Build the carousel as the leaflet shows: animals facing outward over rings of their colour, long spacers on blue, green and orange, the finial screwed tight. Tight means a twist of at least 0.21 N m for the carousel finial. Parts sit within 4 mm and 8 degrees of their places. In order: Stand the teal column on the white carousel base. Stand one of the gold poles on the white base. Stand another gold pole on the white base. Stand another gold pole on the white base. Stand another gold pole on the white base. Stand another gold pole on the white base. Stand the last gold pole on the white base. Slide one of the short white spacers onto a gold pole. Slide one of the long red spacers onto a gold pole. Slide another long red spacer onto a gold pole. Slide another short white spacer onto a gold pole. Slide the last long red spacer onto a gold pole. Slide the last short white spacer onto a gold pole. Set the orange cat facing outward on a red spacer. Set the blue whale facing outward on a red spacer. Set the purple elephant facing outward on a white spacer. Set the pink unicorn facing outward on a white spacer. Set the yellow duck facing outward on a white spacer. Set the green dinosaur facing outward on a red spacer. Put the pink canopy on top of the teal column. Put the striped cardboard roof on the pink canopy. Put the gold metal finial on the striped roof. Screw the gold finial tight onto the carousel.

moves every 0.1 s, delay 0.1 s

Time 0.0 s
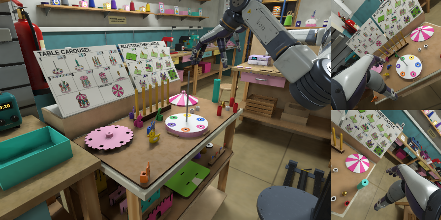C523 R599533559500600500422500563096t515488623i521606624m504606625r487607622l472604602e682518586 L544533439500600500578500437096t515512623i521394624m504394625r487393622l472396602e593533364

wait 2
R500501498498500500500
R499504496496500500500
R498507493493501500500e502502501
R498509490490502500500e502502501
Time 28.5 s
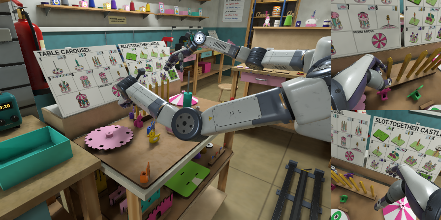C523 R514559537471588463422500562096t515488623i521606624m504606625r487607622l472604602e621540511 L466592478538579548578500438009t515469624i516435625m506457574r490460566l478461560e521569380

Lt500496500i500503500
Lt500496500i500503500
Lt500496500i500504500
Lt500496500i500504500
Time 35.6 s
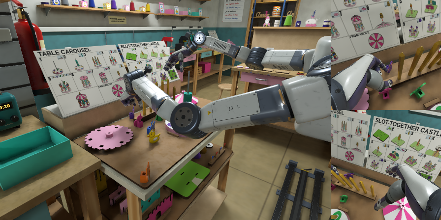C523 R514559537471588463422500562096t515488623i521606624m504606625r487607622l472604602e621540511 L467592480529588537578500438016t515475625i515431626m506456574r490460566l479461560e520566381

hold
L508507510
L515514520
L519518526500501500500
L515515521
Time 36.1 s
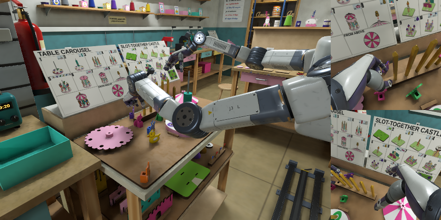C523 R513559537471588463422500562096t515488623i521606624m504606625r487607622l472604602e621540511 L470594483529588537578500438016t515475625i515431626m506456574r490460566l479461560e522566384

L510509513
hold
hold
hold
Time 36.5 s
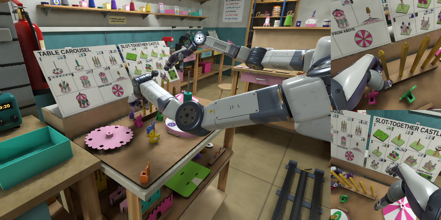C523 R514559537471588463422500562096t515488623i521606624m504606625r487607622l472604602e621540511 L474598489529588537578500437016t515475625i515431626m506456574r490460566l479461560e524567387

hold
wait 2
Lt500494500i500506500
hold
Li500506500
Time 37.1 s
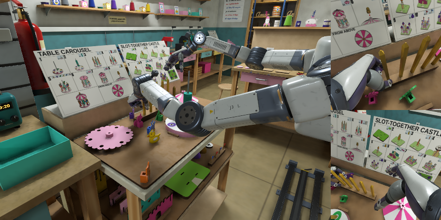C523 R514559537471588463422500562096t515488623i521606624m504606625r487607622l472604602e621540511 L474598488529588537578500437015t515474625i515432626m506456574r490460566l479461560e524567387

Lt499495500i500507500
Lt499495500i500506500
Lt500495500i501507500
Lt500494500i501507500
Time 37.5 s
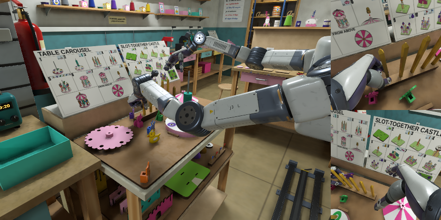C523 R514559537471588463422500562096t515488623i521606624m504606625r487607622l472604602e621540511 L474598488529588537578500437002t515466625i516442626m506456574r490460566l479461560e524567387

Lt500498500
Lt501495498i501506497m500500499r500500499l500500499
Lt501490496i502510495m500500497r500500497l500500497
L500493500t501489496i501508496
